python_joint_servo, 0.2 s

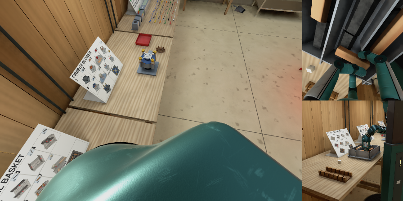R joints -103 -26 128 -41 -80 -110, 114 209 86, 4 13 -99, -82 -56 -10, 33, tips 0 25 119, 21 12 153, -22 13 152. Torso joints 837. Base. Camera 80 -46 856, 38 -35 -86, -67 -74 0
arm.servo_j([-1.798, -0.461, 2.229, -0.714, -1.388, -1.922])
arm.gripper.move(0.033)
arm.move_thumb(0.000, 0.025, 0.119)
arm.move_index(0.021, 0.012, 0.153)
arm.move_middle(-0.022, 0.013, 0.152)
torso.move(0.837)
base.move(0.000, 0.000, 0.000)

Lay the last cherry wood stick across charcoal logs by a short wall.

arm.servo_j([-1.801, -0.459, 2.229, -0.716, -1.392, -1.922])
arm.gripper.move(0.034)
arm.move_thumb(0.000, 0.025, 0.120)
arm.move_index(0.022, 0.012, 0.153)
arm.move_middle(-0.023, 0.013, 0.152)
